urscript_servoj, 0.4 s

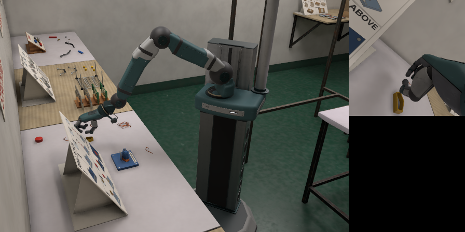R joints 55 52 99 -28 -3, 459 -539 67, 17 -30 -94, 58 -74 34, 2, tips 17 34 107, 18 60 108, 6 43 74. Torso joints 705. Base. Camera 1541 435 916, -80 -37 -47, -42 91 2
servoj([0.9530, 0.9067, 1.7348, -0.4944, -0.0579])
rq_move(249)
set_thumb([0.017, 0.034, 0.107])
set_index([0.018, 0.060, 0.108])
set_middle([0.006, 0.043, 0.074])
set_torso([0.705])
set_base([0.000, 0.000, 0.0000])

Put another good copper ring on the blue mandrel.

servoj([1.0238, 1.0684, 1.3422, -0.0144, 0.0995])
rq_move(248)
set_middle([0.007, 0.043, 0.074])
